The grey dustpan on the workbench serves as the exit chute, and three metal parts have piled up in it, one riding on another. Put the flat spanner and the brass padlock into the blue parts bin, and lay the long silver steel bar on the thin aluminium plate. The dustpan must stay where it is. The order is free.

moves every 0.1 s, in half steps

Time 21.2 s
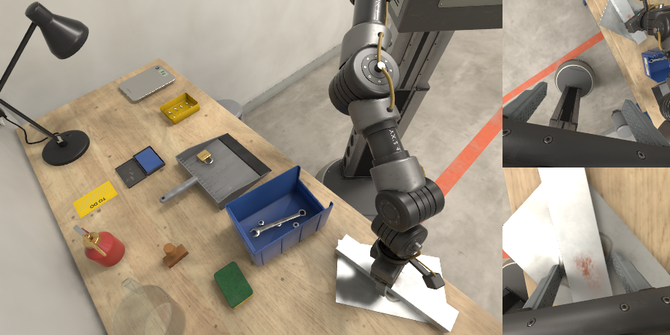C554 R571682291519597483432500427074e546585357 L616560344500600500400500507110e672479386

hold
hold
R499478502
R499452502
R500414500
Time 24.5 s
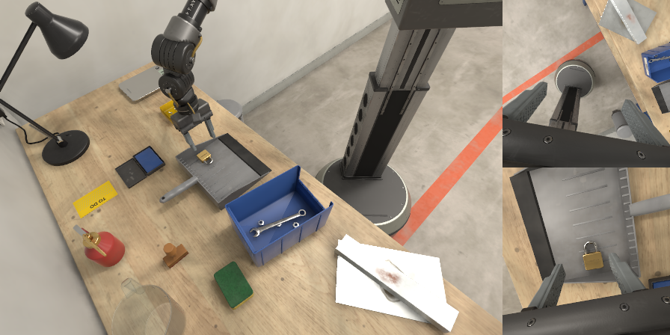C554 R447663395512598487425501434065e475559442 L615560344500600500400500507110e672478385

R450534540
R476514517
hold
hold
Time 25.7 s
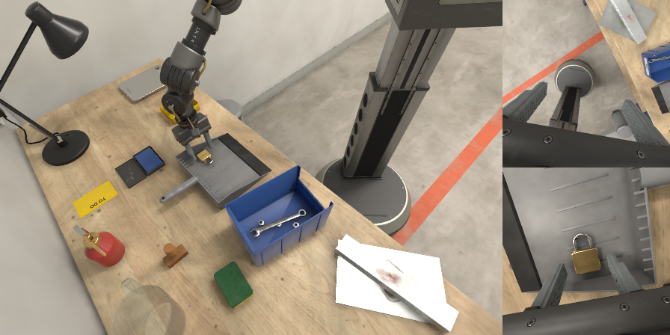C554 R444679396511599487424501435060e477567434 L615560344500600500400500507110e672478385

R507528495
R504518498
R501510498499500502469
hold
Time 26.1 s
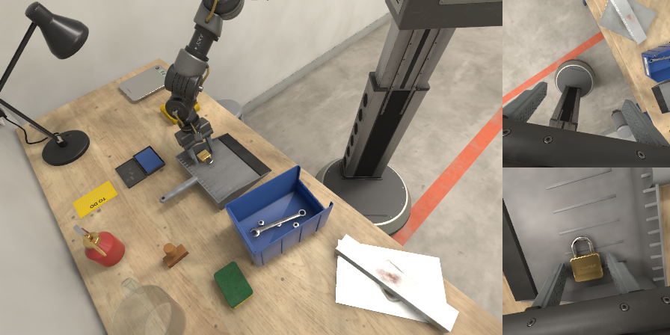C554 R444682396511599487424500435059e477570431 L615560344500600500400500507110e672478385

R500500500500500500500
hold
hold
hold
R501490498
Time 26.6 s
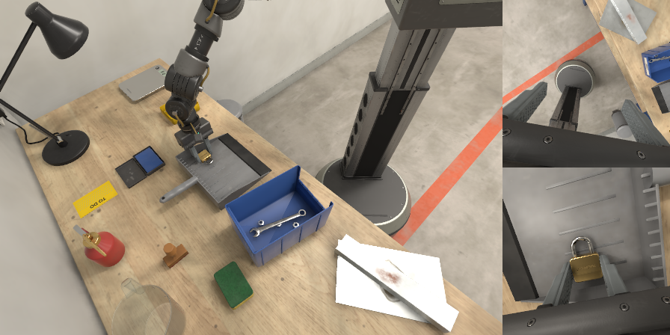C554 R444682396511599487424500435040e477570431 L616560344500600500400500507110e672478385

R501470498
R503444500
R504422501
R512402492498502499500
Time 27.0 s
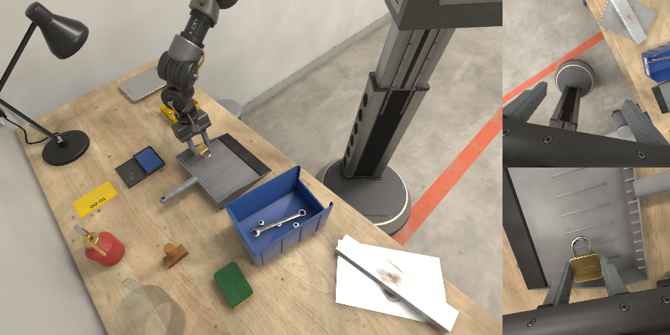C554 R445671395511599487424500435039e476564436 L615560344500600500400500507110e672478385

R523390472
R540394447501504498500
R558416421501504498500
R571438403501506498500
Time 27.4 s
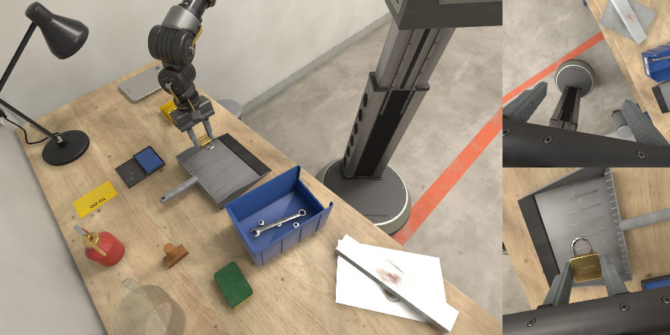C554 R453652384511598486422500437039e475557442 L615560345500600500400500507110e672478385

R579448389500506500500
R581456383500506500500
R580470382500506500500
R581484383500506500500e514504406
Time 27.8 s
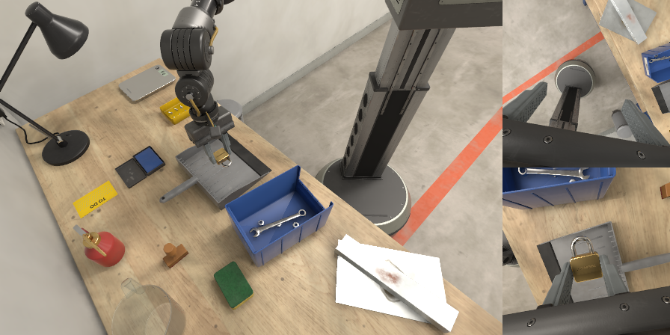C554 R469644362510599486419500441039e476558430 L615560344500600500400500507110e672478385

R581494383500508500500
R583498384500508500500
R580498385500508500500
R579496386500506500500e541504395
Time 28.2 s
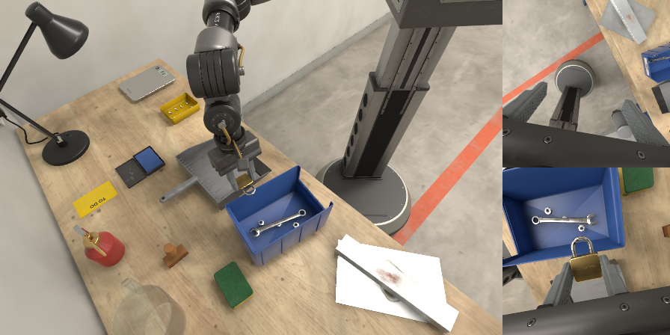C554 R486644339509599486416500446039e482560410 L615560344500600500400500507110e672477385

R579498386498506499500
R568498403499506502500
R552496429
R531498458
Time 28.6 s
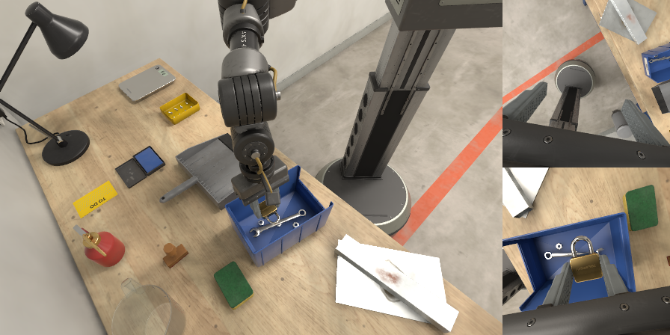C554 R498644321509599486415500448039e491560391 L616560344500600500400500507110e672478385

R513498484
hold
hold
hold
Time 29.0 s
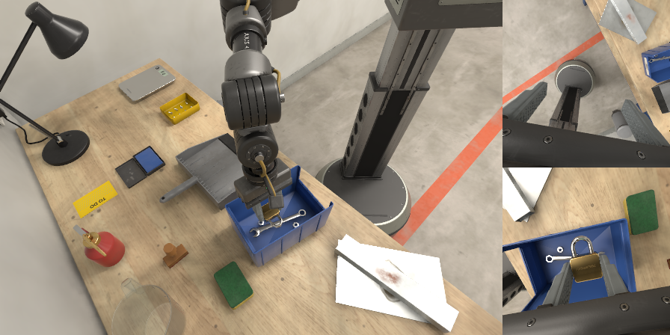C554 R499644320509599485415500448039e493560389 L615560345500600500400500507110e672478385

R504522498500502500500
R505550497
R504590498
R500614503
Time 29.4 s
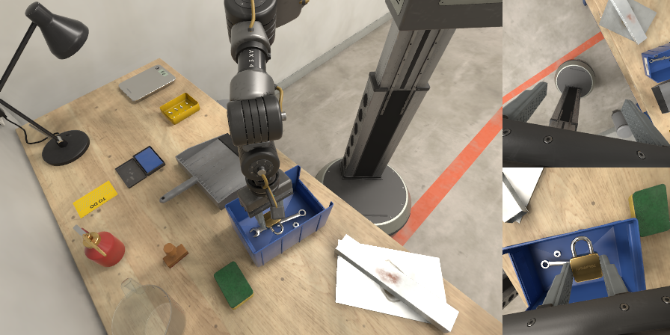C554 R500653320509599485414500449039e495565388 L616560344500600500400500507110e672478385

R498630506
R495622503
R497592500
R501560498
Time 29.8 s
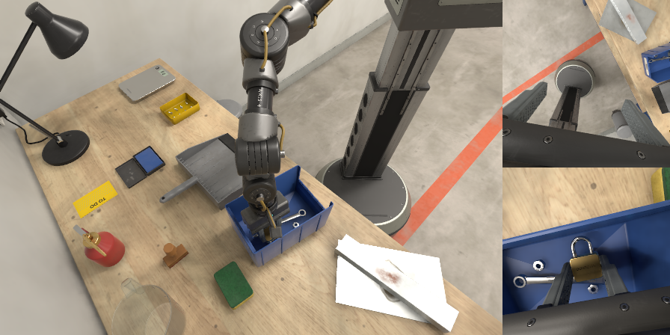C554 R499678320509599486414500449039e501578384 L615560344500600500400500507110e672478385

R503532500
R502522501500500500515
R500512500500500500511
R501506498
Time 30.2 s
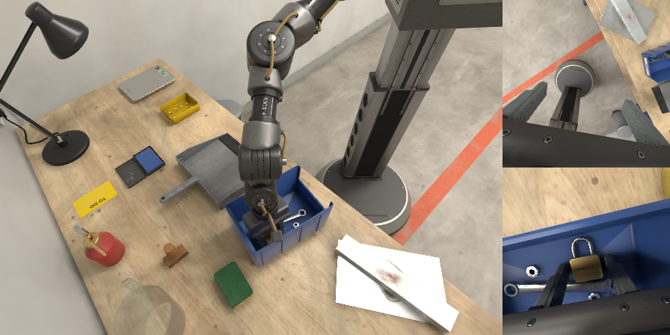C554 R499682320509599485414500449054e503582383 L616560344500600500400500507110e672478385

hold
hold
hold
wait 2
R500480500
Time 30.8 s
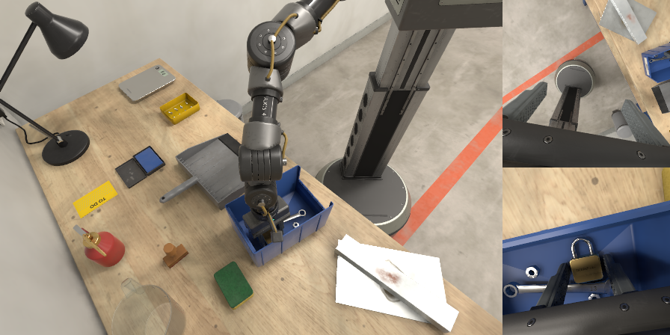C554 R499682320509599485414500449050e503582382 L616560344500600500400500507110e672478385

R498456499
R497418497
R501392498
R500374500
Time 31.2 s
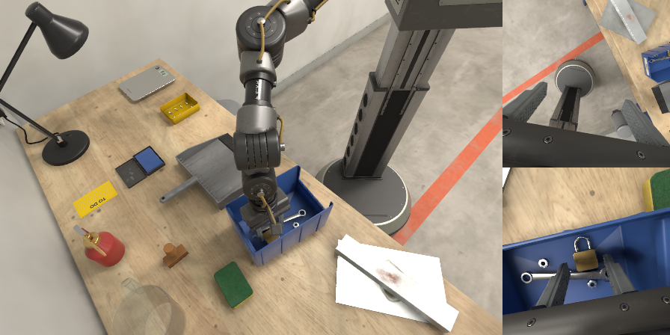C554 R499669320508599485414500449050e498574385 L615560344500600500400500507110e672478385

R502370504
R492370519
R482378535501500498530
R469400557e458440561
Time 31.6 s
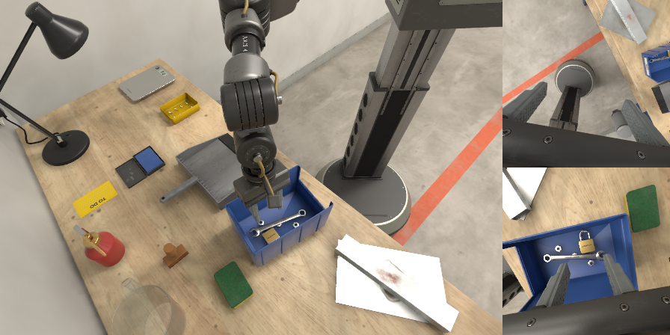C554 R498643323508598485414499449050e491561392 L616560344500600500400500507110e672478385

R464426571
R467454566e465464562
R477472548
R488484524
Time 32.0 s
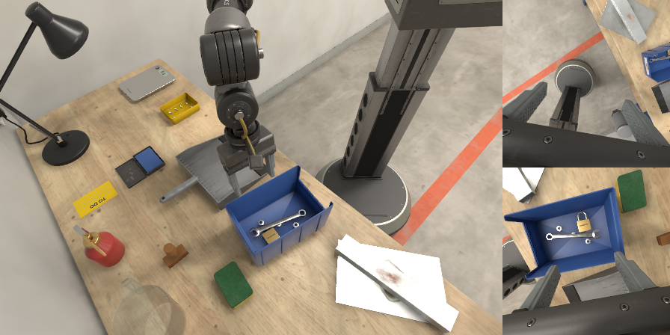C554 R491633334509598485414500449080e484553404 L615560345500600500400500507110e672478385

hold
R501500498
hold
hold
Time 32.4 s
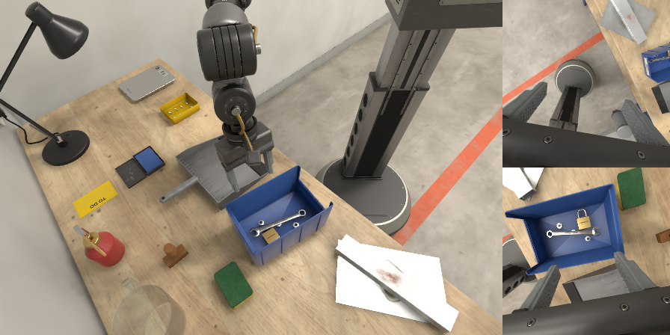C554 R490632336509599485414500449080e483553405 L616560344500600500400500507110e672478385

hold
hold
R502498501
R502498501
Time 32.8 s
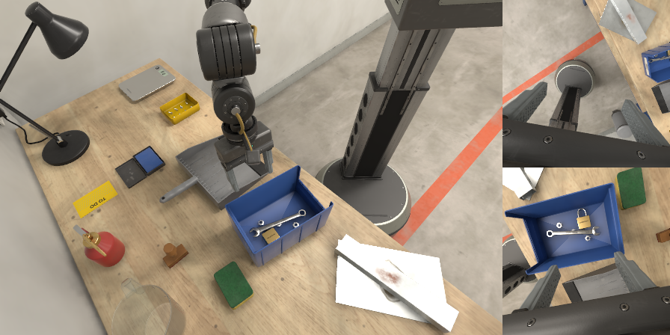C554 R490632336509599485414500449080e483553405 L615560345500600500400500507110e672478385

hold
hold
hold
hold
hold
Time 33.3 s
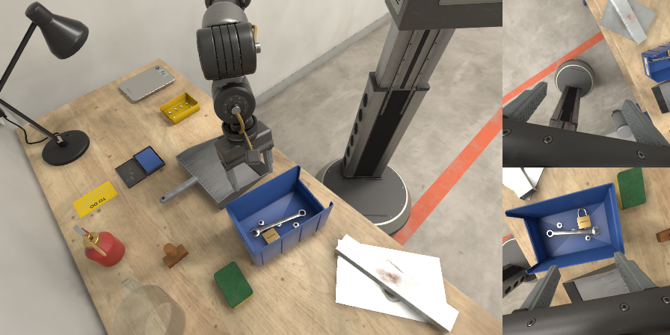C554 R490631336509599485414500449080e483553406 L615560344500600500400500507110e672478385

hold
hold
hold
hold
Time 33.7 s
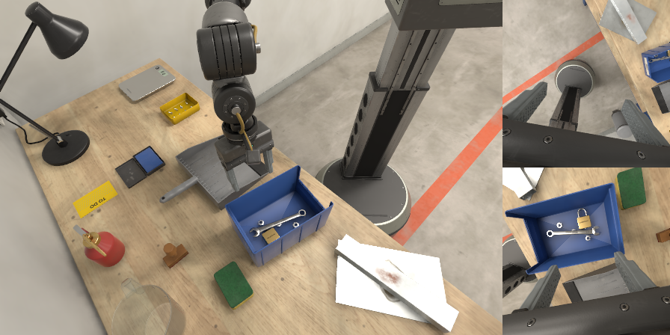C554 R490631336509599485414500449080e483553406 L616560344500600500400500507110e672478385

hold
hold
hold
hold
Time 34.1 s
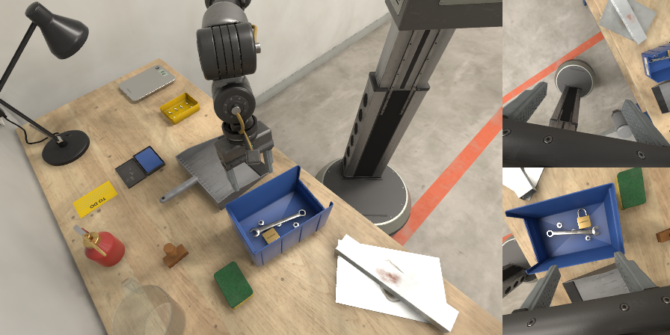C554 R490631336509599485414500449080e483553406 L615560344500600500400500507110e672478385

done
